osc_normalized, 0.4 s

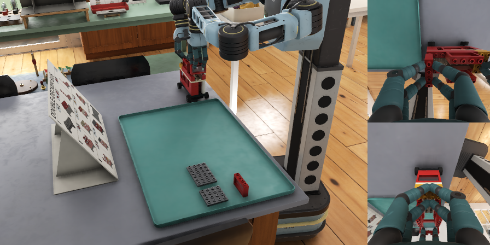R 441 -119 893, -7 34 -94, -98 -21 0, 0, tips 19 -3 131, 19 7 131, -19 7 131, -19 -4 131. L 409 31 926, -1 1 -100, 20 -98 -1, 9, tips 18 12 129, 19 -13 130, -19 -12 131, -19 13 130. Base. Camera 574 1417 1510, -6 -85 -52, -100 9 -3

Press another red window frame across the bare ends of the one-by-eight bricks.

[-0.002, 0.002, -0.019, 0.000, 0.000, 0.000, 1.00, 0.000, 0.000, 0.000, 0.000, 0.000, 0.000, 0.000, 0.000, 0.000, 0.000, 0.000, 0.000, 0.000, 0.000, 0.000, 0.000, 0.000, 0.000, 1.00, 0.000, 0.000, 0.000, 0.000, 0.000, 0.000, 0.000, 0.000, 0.000, 0.000, 0.000, 0.000, 0.000, 0.000, 0.000]
